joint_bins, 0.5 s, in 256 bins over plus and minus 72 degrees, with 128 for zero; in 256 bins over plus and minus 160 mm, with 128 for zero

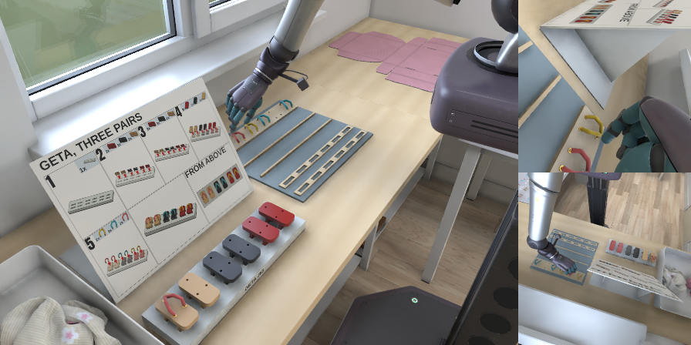R joints -1 82 -24 70 -86 -59 14, 641 -12 73, 34 0 -94, 10 99 4, 28, tips 15 17 124, 15 77 126, 6 44 74, -10 40 66, -21 39 60. Torso joints 864. Base. Camera 58 839 703, 41 -67 -61, -85 -52 0

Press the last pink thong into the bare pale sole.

128 129 128 127 128 129 128 75 128 128 128 128 128 128 128 128 128 128 128 128 128 128 128 128 128 128 128
